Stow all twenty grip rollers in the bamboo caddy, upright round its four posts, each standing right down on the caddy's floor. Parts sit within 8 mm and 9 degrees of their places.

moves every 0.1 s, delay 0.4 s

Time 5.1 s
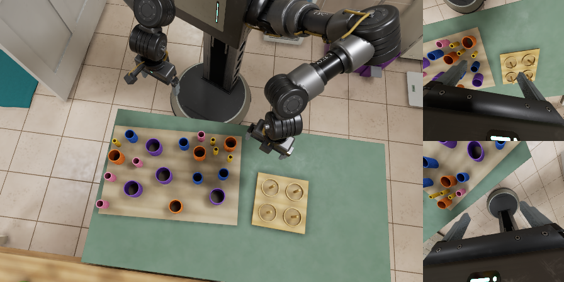C574 R468708358500600500415500552110e433629413 L551716308500600500585500448110e596631350

hold
B500500496
B501500486
B503500473
R497500500 L497500500 B504500459
B504500448
L497499500 B505500439
R499500502 L498499501 B506500433
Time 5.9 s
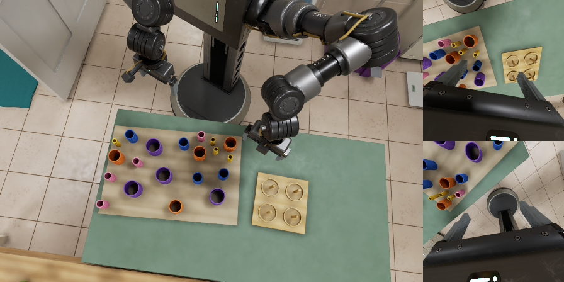C574 R465708359500600500416500555110e432629414 L547716307500600500584500445110e594631348

B507500428
B507500426
B506500426
B506500431
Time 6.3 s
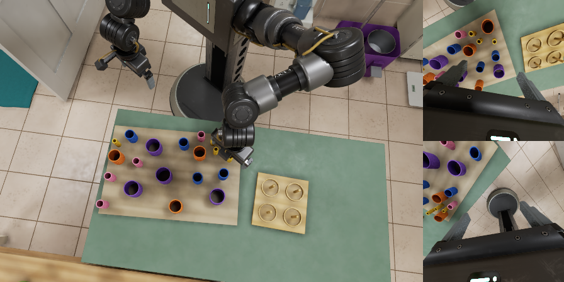C574 R446708367500600500427500568110e425629425 L518716302500600500573500432110e575631336

B506500438
B505500445
B504500456
B503500469
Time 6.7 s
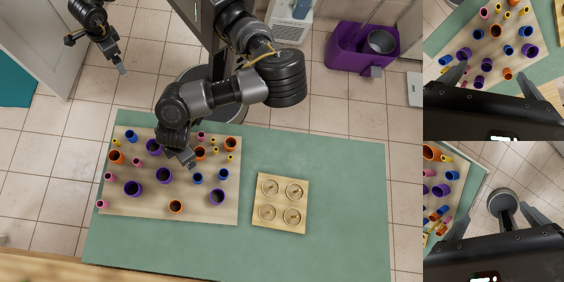C574 R425708382500600500444500583110e417629444 L480716303500600500556500417110e543631323

L502500499 B502500482
R502499499 L503500499
R502499498 L503499499
hold
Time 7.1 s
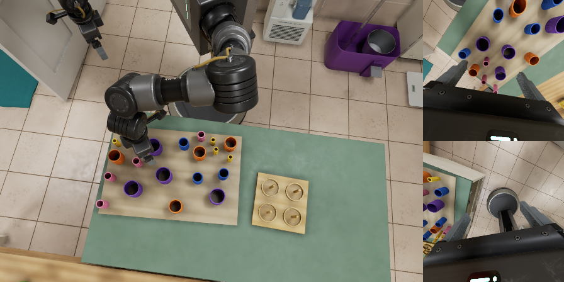C574 R412708396500600500457500590110e414629459 L455716309500600500543500410110e518631319

hold
hold
L499500501
R500500501
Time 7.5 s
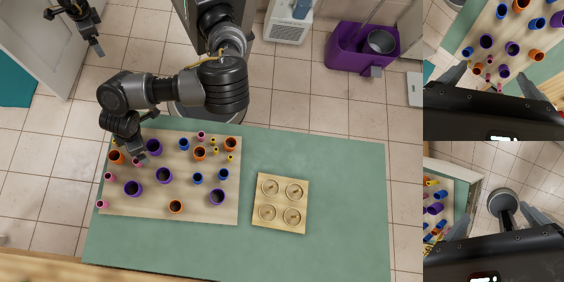C574 R411708397500600500459500591110e414629462 L452716309500600500541500409110e513631318

hold
hold
hold
hold
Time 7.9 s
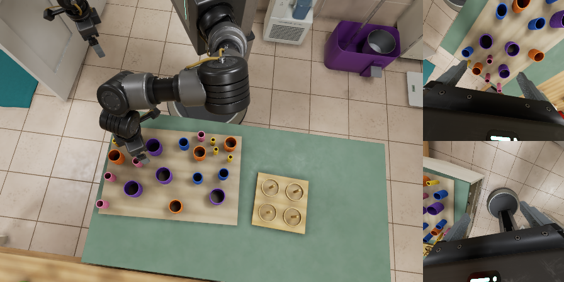C574 R411708397500600500459500591110e414629461 L452716309500600500541500409110e513631318

R500499500 L500499500
R500495500e500495500 L500495500e500495500
R500488500e500488500 L500488500e500488500
R500481501e500481500 L500481501e500481500
R500476501e501477501 L500475501e500477501
R500473501e502475501 L500472501e501475502
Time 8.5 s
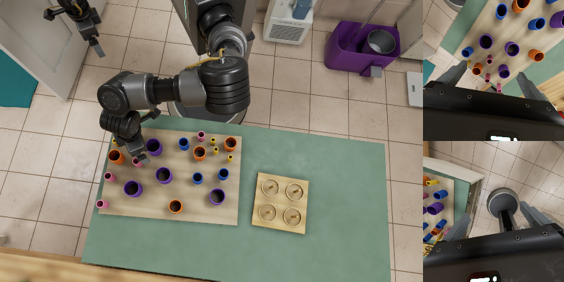C574 R411708397500600500459500591110e414629461 L452716309500600500541500409110e513631318

R500473500e502476500 L500473501e501476502
R501476500e501478500 L500477500e500478501
R501480500e500479500 L500480500e500479500
R500481500e499479500 L500480500e500479500
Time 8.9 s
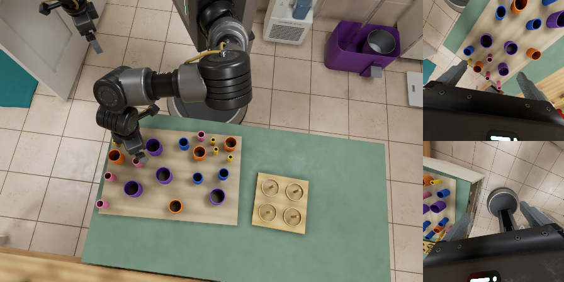C574 R411701397500600500459500591110e414622462 L452709309500600500541500409110e514624318

R499479501e499479500 L500479500e500479499
R500477501e500478500 L500477500e500478500
R500478501e500478500 L500478501e500478500
R500479500e500479500 L500479501e500479500
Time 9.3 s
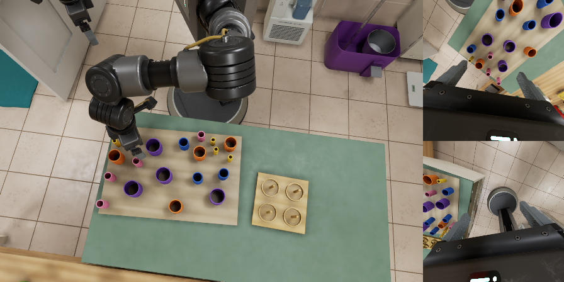C574 R412691397500600500459500591110e415613462 L452699309500600500541500409110e514615319

R500479500e500479500 L500479500e500479500
R500480500e499480500 L500480500e500479500
R500482500e498480500 L500482500e500480499
R500487500e497483499 L500486500e500483497
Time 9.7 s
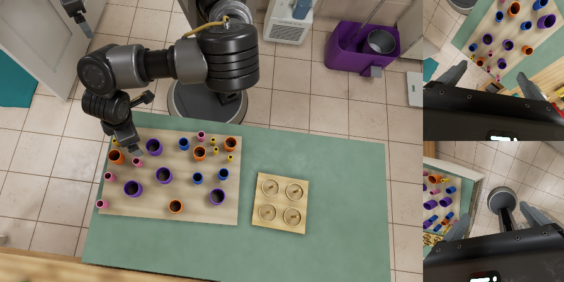C574 R411682397500600500459500591110e415604462 L452690309500600500541500409110e514606319

R500493501e497491499
L500498500
L500500500
hold
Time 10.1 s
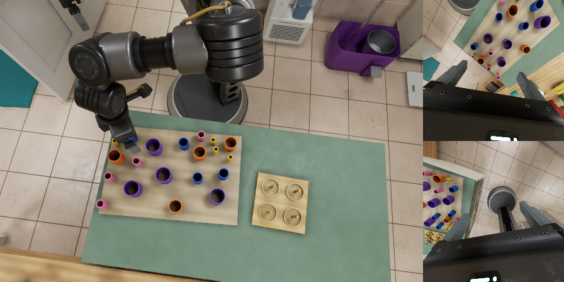C574 R411674397500600500459500591110e414595462 L452682309500600500541500409110e514597319

hold
hold
hold
L501499500500501500500
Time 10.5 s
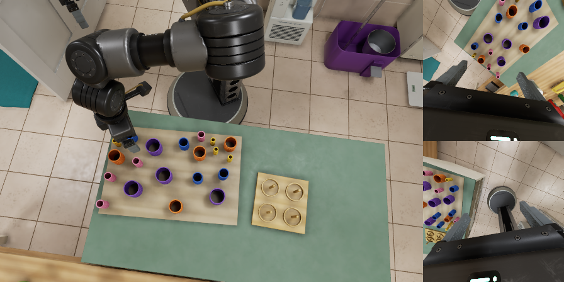C574 R411672397500600500459500591110e413593461 L452680309500600500541500409110e513595318

L503499497499502500500
L505498495499504500500
L508497493499506501500e508496503
L510496491498509501500
L513496488497511501500
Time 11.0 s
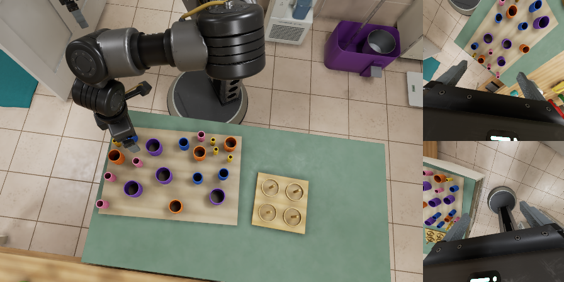C574 R411672397500600500459500591110e413593461 L453680309500600500541500409110e514595318

L516495486497513501500e516495504
L518495485497514501500e518493507
L521495484496516501500e520493507
L524495482495518500500e522495507
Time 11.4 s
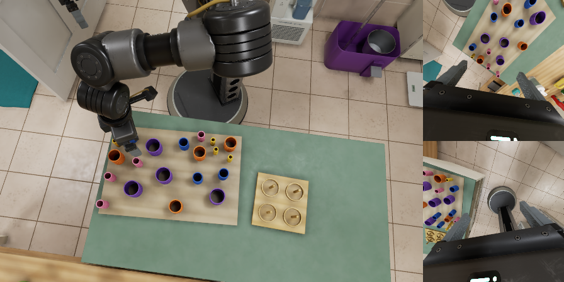C574 R411672397500600500459500591110e413593461 L455679306499600498533499406110e517594319

L527494481495519500500e525495508
L530495480495520500500e527496509
L533496480494522500500e529496509
L535497480494523499500e530498510
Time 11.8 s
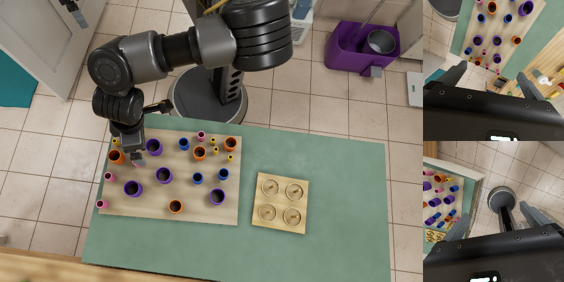C574 R411672397500600500459500591110e413593461 L463677300497600494513495401110e524592321

L537498482494524499500e531500510
L539501483494525498500e533502511
L540503485494526498500e534503511
L541506487494526498500e535506512
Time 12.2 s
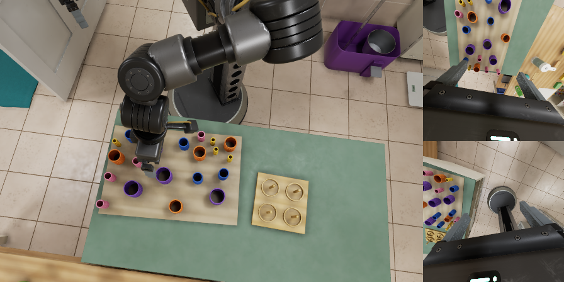C574 R411672397500600500459500591110e413593461 L475675291493599488484487402110e536590324

L542509489494527498500e536508512
L542513491494528498500
L541515494494528498500
L539519497495528498500
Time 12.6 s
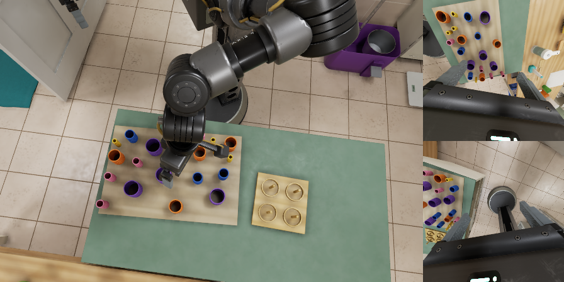C574 R411672397500600500459500591110e413593461 L490676284490598483450480415110e550591328

R500500500 L537523501495529498500e533519512
L534525503494529498500e532522511
L532527504493529498500e531523511
L530528505493528498500e529524510
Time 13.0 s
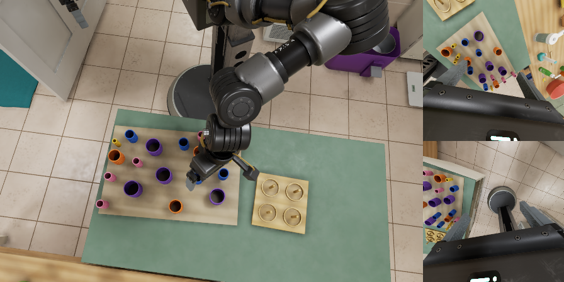C574 R411672397500600500459500591110e413593461 L508681280484597480422476443110e565596333

L528530506493527497500e528525510
L526530506492526497500e525526510
L524530506491526497500e524526511
L522530508492525496500e522526510
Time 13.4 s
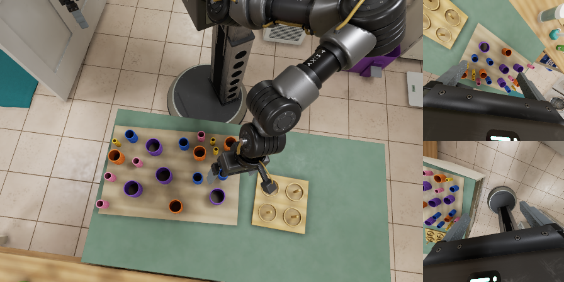C574 R411672397500600500459500591110e414593461 L522691280478595480405474482110e579605338

L519531509492523496500e519526509
L515531510493522496500e517526508
L512530511493522497500e515526508
L509529512494521497500e513525507
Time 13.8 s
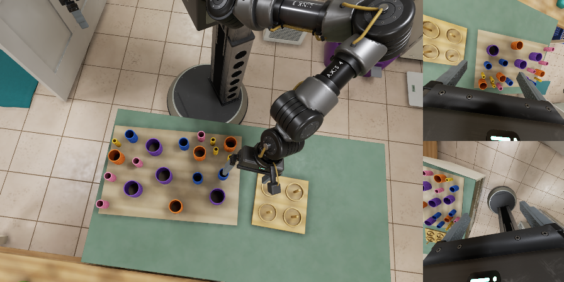C574 R411672397500600500459500591110e414593461 L533704283473594479405478521110e590616342

L507528513494519497500e511525506
L504526512495518497500e510523505
L503524511495517498500e508520505
L501521511496515498500e506518504
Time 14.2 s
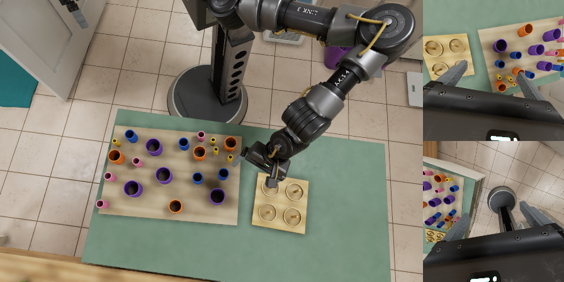C574 R411672397500600500459500591110e413593461 L540716286471593478416486553110e597626345

L500518510497513498500e505516503
L499515509497511499500e503514502
L499513507498509499500e503512501
L499510506498507499500
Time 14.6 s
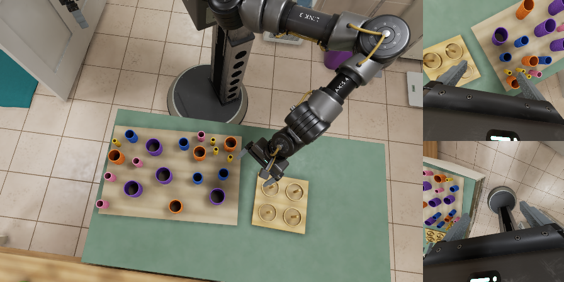C574 R411672397500600500459500591110e413593461 L542728291468592479433494574110e601636347

L499507504499504499500
L499504503499502500500
hold
hold
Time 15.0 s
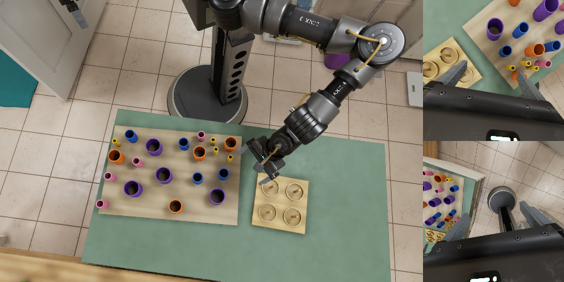C574 R411672397500600500459500591110e413593461 L542735295467592480446498584110e603642349

hold
L495505505500504500460
L490511509500509500460
L485517513500513500460
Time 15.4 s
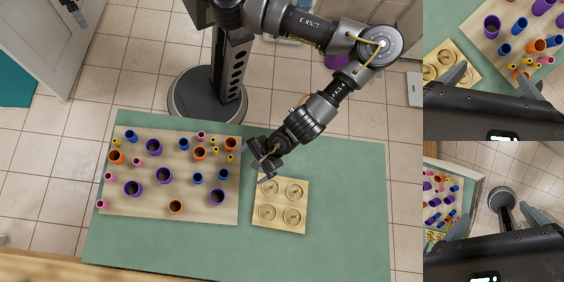C574 R411672397500600500459500591110e413593461 L541737296466592480450500586110e604644349

L482520515500516500460
L480522517500517500460e494513486
L480523518500517500460e492514484
L481521517500517500500e491515484
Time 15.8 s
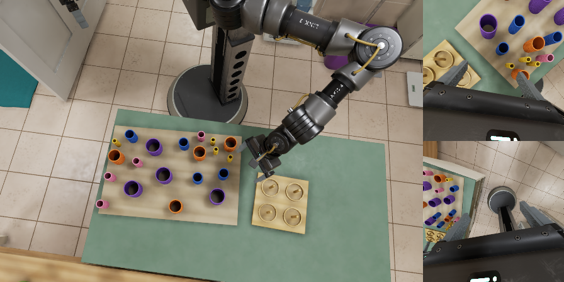C574 R411672397500600500459500591110e413593461 L540739298465592482455500589100e603645348

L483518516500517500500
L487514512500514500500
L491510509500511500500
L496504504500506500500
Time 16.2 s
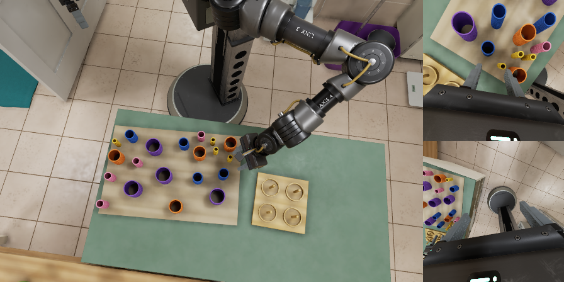C574 R411672397500600500459500591110e413593461 L532748304462592491477500597043e600650342

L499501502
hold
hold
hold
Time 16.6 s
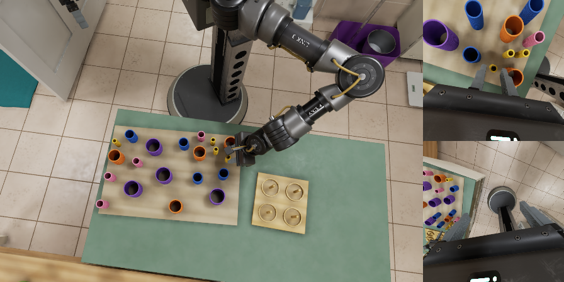C574 R411672397500600500459500591110e414593461 L526754310461592498497500600031e597653336

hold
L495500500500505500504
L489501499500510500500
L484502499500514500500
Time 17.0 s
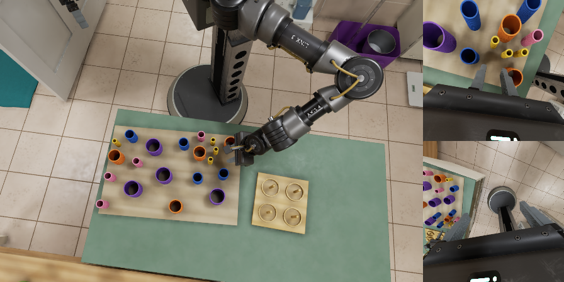C574 R411672397500600500459500591110e414593461 L526754310461592499499500600031e597653336

L481502499500517500500
L479502499500519500500
L478501498500520500500
L478501499500520500500e477504476
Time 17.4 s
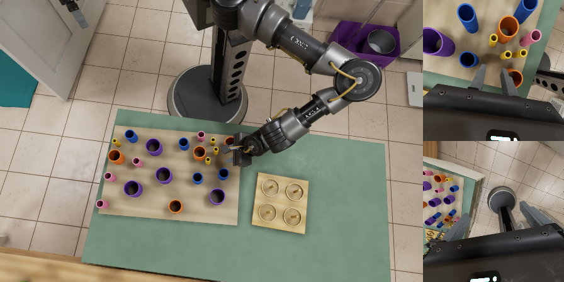C574 R412672397500600500459500591110e414593461 L524755310461592502505500600035e595653333

L479502498500519500500e477506478
L480502499500519500500
L483502499500518499500
L487501499500516500500
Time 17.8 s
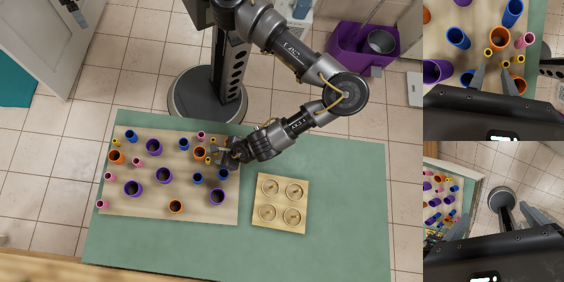C574 R411672397500600500459500591110e414593461 L516755309463592512531500595035e586654323

L492501500500513500500
L496500500
L498499500500502500500
hold
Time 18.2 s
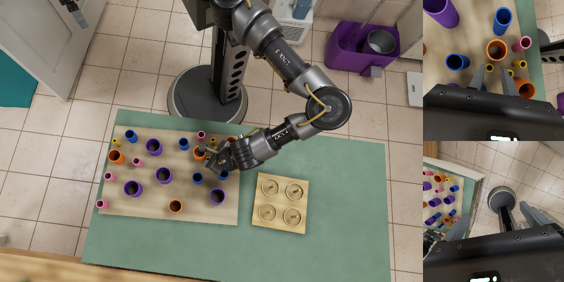C574 R411672397500600500459500591110e414593461 L507756309468592522555500583035e576655315

hold
hold
L501513501
L501525502
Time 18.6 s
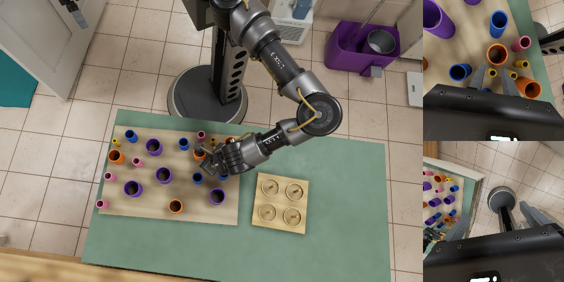C574 R411672397500600500459500591110e414593461 L505757308470592525565500576035e572656312

L501528501
L500522500
L500512500
hold
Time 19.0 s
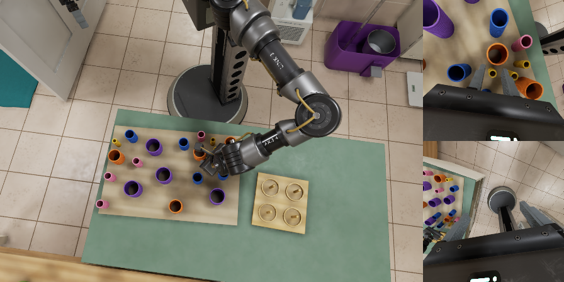C574 R411672397500600500459500591110e414593461 L505760309470592525565500576035e571656311

hold
L500499500500500500474
L500500500
hold
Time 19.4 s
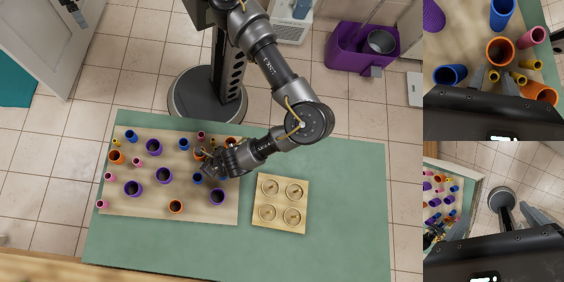C574 R411672397500600500459500591110e414593461 L505768309470592526565500576035e566658308

hold
hold
hold
hold
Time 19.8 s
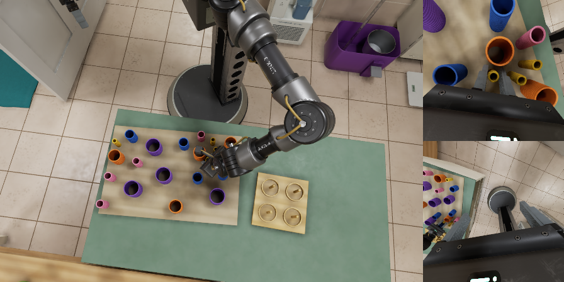C574 R411672397500600500459500591110e414593461 L505767309470592526565500576018e566658308

hold
L500494500
L499487500
L500480501
L500476501e514498508
L500474501
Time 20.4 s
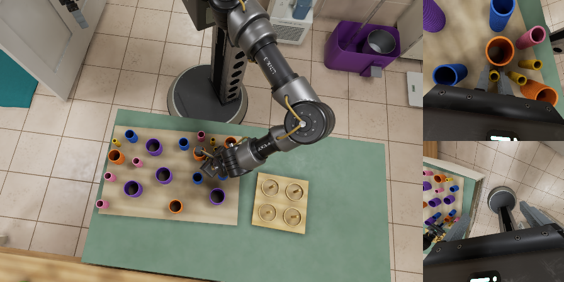C574 R411672397500600500459500591110e414593461 L506767309470592526565500576018e566658308

L500473500
L502473498500496500500
L505475496500491500500
L510478493500486500500
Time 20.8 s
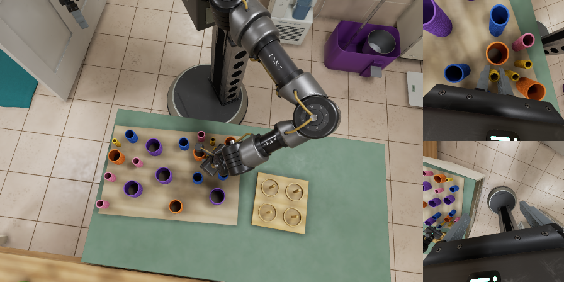C574 R411672397500600500459500591110e414593461 L505759309470592525565500576018e570656311

L515482489500483500500e523499519
L519487486500481500500
L521492485500481500500
L522496484500481500500
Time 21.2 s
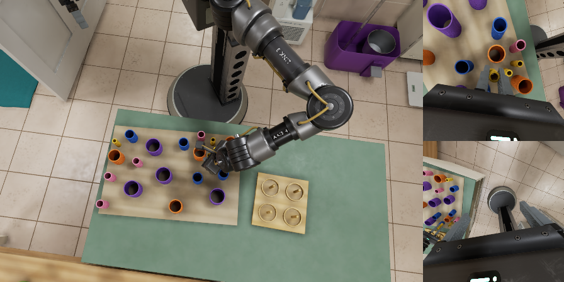C574 R411672397500600500459500591110e414593461 L507748308468592522558500581018e577654315

L522499483500481500500
L523500483500481500500
L524500484500480500500e515504518
L523500484500481500500
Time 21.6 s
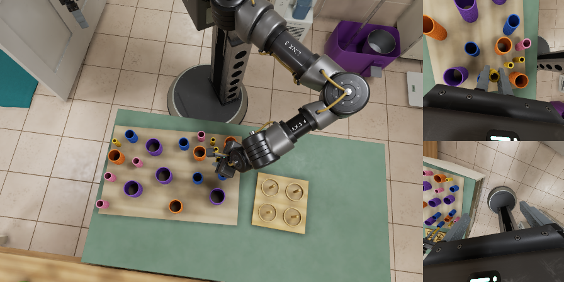C574 R412672397500600500459500591110e414593461 L515743302463592513534500594018e586654323

L524500484499481500500
L524501484499481499500
L524500483500481500500
L523500484500481500500
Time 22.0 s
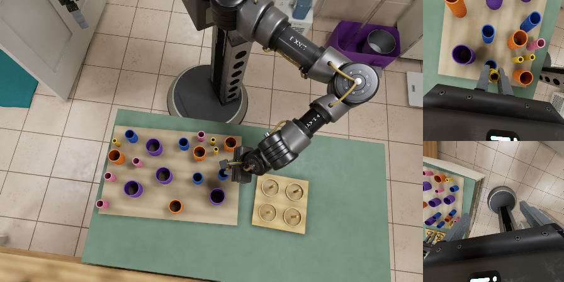C574 R411672397500600500459500591110e414593461 L524743295461592503507500600018e592653330

L523500484500481500500
L524500484500481500500e508506511
L524500483500481500500
L524500483499481500500
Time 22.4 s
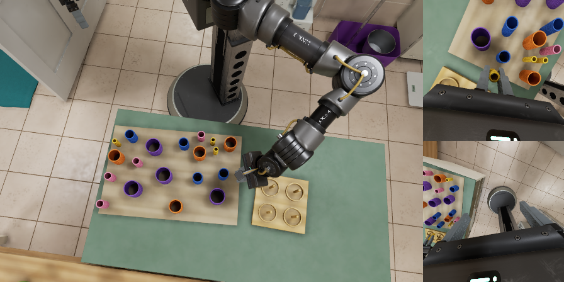C574 R411672397500600500459500591110e413593461 L534743288462592493480500598018e597654336

L524500483499481499500
L524500484500481499500
L525500484500480500500
L525500485500481500500e503506505
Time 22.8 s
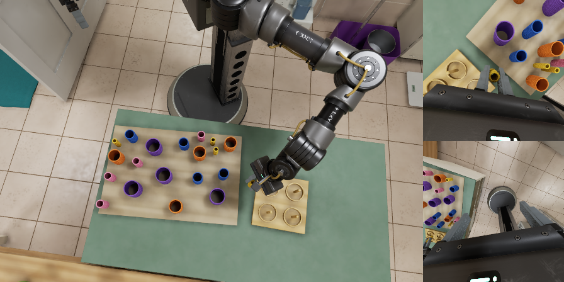C574 R411672397500600500459500591110e414593461 L544744281465592483454500589018e600656340

L525500485500481500500
L525500484500481500500
L525500484500481499500
L524500484500481499500
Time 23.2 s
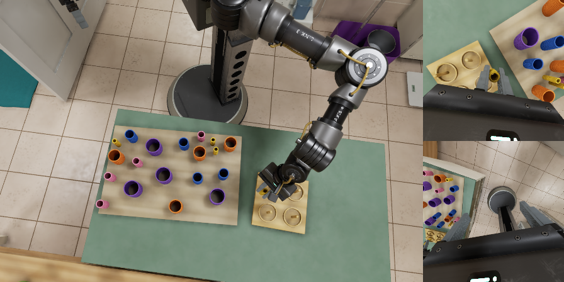C574 R411672397500600500459500591110e414593461 L554744274471592474432500573018e601657343

L524500485499481500500
L525500485499481500500
L526500485500481500500e498507497
L525500485500481499500
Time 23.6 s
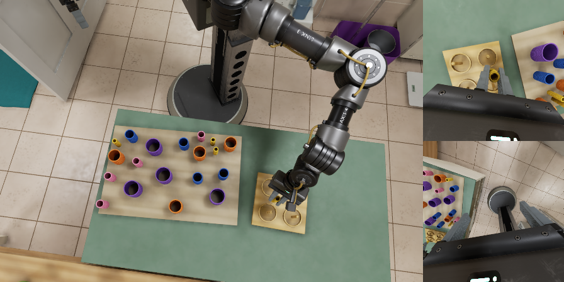C574 R412672397500600500459500591110e413593461 L564744267480592467415500552018e601658343

L524500485500481499500
L523500486500481499500
L521500489500481500500
L516500492500483500500
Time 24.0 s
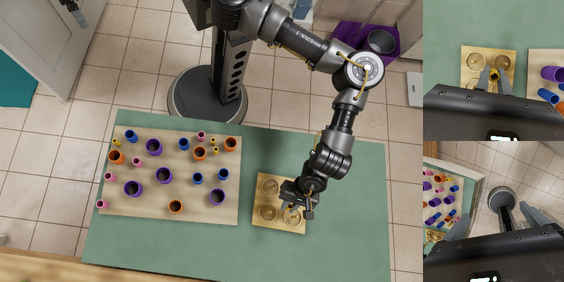C574 R411672397500600500459500591110e414593461 L575744261489592463404499527018e601660342

L511499494500487500500
L506500497500493500500
hold
hold
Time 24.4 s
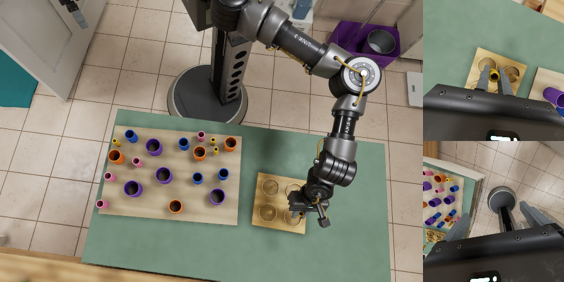C574 R411672397500600500459500591110e414593461 L583744255500592461400500500018e599661339

hold
hold
L500506500
L501512500
L501514499
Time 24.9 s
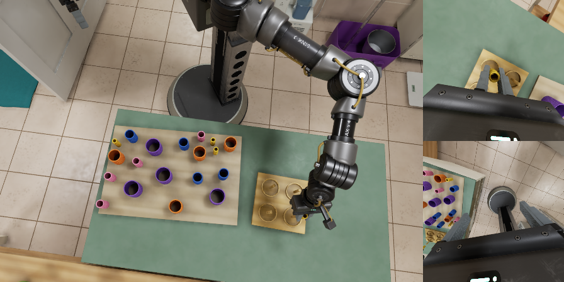C574 R411672397500600500459500591110e414593461 L586744254503592461400500491018e598661338

L501513500
L500514500e498511499
L500518500
L500527501
